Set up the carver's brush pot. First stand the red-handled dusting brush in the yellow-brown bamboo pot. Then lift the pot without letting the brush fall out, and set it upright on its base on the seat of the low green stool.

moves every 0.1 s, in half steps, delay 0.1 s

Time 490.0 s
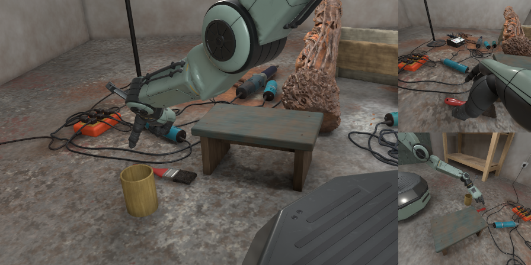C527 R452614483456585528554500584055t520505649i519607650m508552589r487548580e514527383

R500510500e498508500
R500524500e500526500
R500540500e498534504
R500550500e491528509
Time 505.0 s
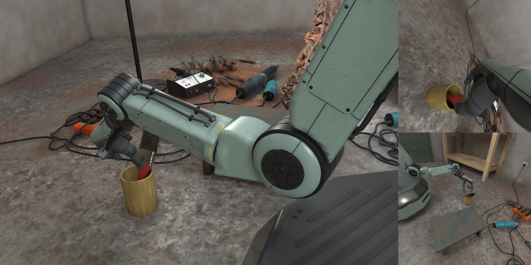C527 R447609441525590536418500558042t519515649i519599650m508552593r487548581e528562355

Rt501479501i506523500m497551555r498526557
Rt500479498i506520498m498566542r497566555
Rt500487497m499547517r499566531
Ri502504499m500523501r500542507
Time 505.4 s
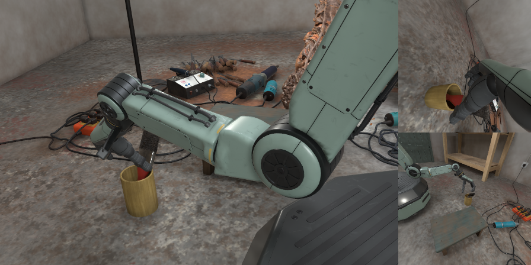C527 R447609441525590536418500558113t519488648i527624649m505616650r484612647e528562356

Rm500511499r500517498
Rm500508500r500511499
hold
R502512502m500499500r500501500
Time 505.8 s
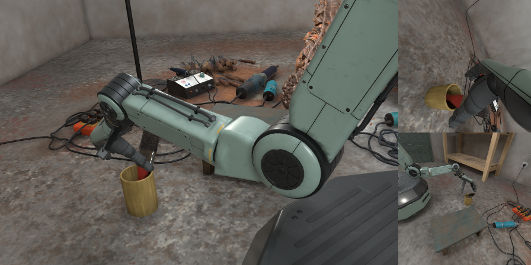C527 R447609441525590536418500558115t519487647i527625649m505626650r484626646e528562355

R504532504t500506502i500497501m500497500
R505548507t500501501i500499501m500499500r500499500
R507560509t500506501i500496501m500498500r500500499
R507562509t500499500i500499500m500499500
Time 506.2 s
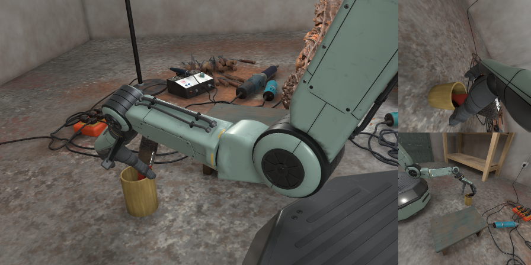C527 R448619443526590536418500558114t519490648i527621650m505623650r484624646e529562356

R505556509i500501500r500499500
R505542507i500505499
R504532504t500499500
R502520502
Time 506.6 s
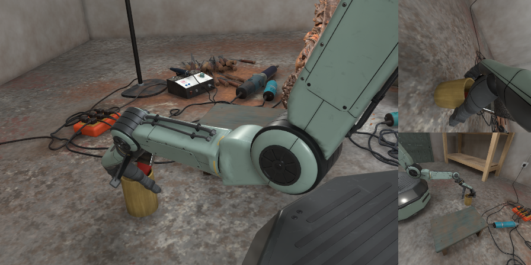C527 R449629444526590536418500558114t519489648i527621650m505623650r484623645e528562357

hold
hold
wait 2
Rt500503501i500499500m500496500r500497500
Rt500504501i500498500m500495500r500495500
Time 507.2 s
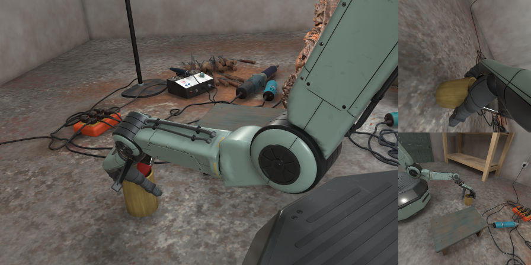C527 R449630444525590536418500558109t519491649i527618651m505620650r484621645e528562357

Ri500499499m500495500r500495500
Rt500504500i500502498m500495500r500495500
Ri501504498m500495500r500495500
Rt500503499i501505498m500495500r500495500
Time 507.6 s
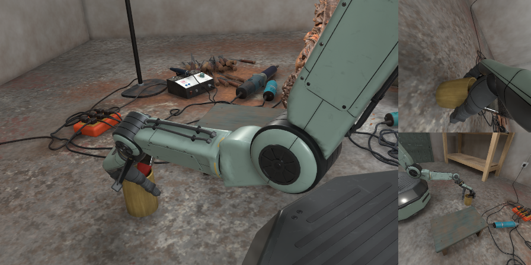C527 R449630444525590536418500558099t520496649i527613652m505614650r484615645e528562357

Rt500503499i500510497m500495500r500495500
Rt500504500m500495500r500495500
Rt500506500m500495500r500495500
Rt500506500m500495500r500495500
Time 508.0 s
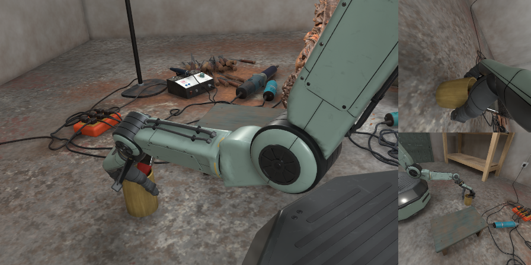C527 R449630444525590536418500558094t520500649i527618651m505609650r484609645e528562357

Rt500505500m500499500r500495500
Rt500505500m500501500r500495500
Rt500505500r500495500
Rt500505500r500495500
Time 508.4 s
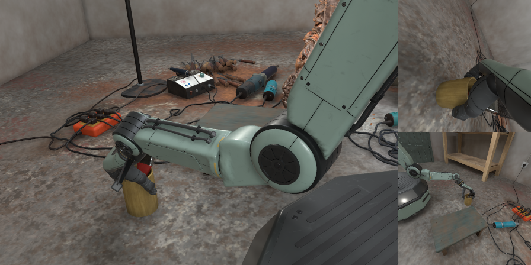C527 R449630444525590536418500558087t520507649i527618651m505609650r484602645e528562357

Rt500504500r500495500
Rt500504500i501502499m500498500r500509500
Rt500514500i500497501m500495500
R500500500t501524499i500492502m500493500
R500492500t501525498i500492502m500492500
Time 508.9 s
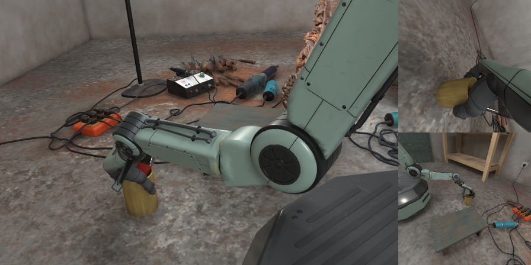C527 R449630444525590536418500558081t520511649i527615652m505609650r484609646e528562357

R502478502t501524497i500492501m500489499r500496500
R505458505t500522497m501487499r500496500
R509438507m501486498r500496500
R519420510t498521497m501485498r500502500
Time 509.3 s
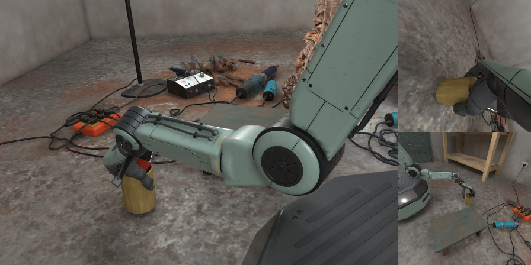C527 R450622445525590536418500558078t522515649i527612652m505611650r484606645e530563356

R530408516500502500500
R542408521500504500500
R551412528500506498500r500499500
R559414531500510498500
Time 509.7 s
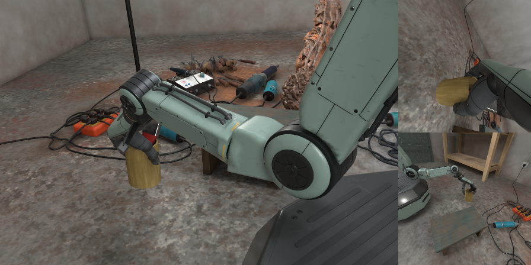C527 R458606448525590536419499559078t521514649i527612652m505611650r484609645e534564356

R567420534500514498500
R572428539500516498500
R576434541500516498500
R580442542500516500500
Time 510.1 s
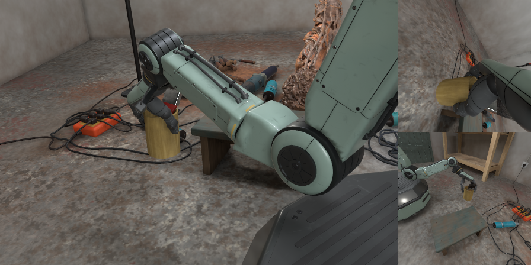C527 R473589456529590533425500567078t521514649i527612652m505611650r484607645e536563360

R583448544500516500500
R587454546500516498500
R589462547500516498500
R591470547500518498500t497521497r500501500
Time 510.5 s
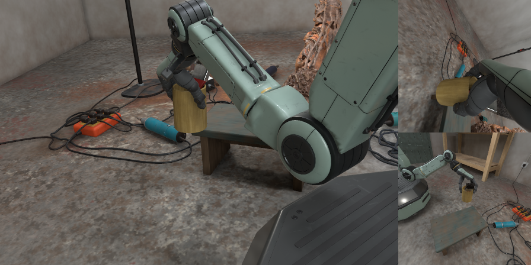C527 R492579465532590529434500575078t521514649i527612652m505611650r484607645e540563365

R591478547502518498500
R591486547502518498500
R593498547500518498500
R588510542500514498500r500499500
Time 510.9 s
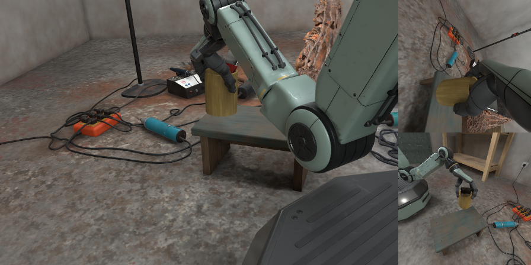C527 R513575475536590524444500583078t520514649i527612652m505611650r484608645e544562370

R576522537500510498500
R559530529502506498500
R544536521
R529536513
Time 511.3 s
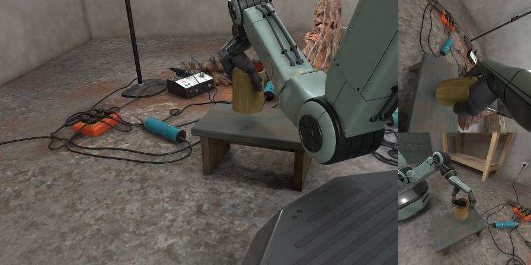C527 R529581483538590522450500587078t520514649i527612652m505611650r484607645e549562370

R517530508500500500500r500501500
R509518505
hold
R498498500
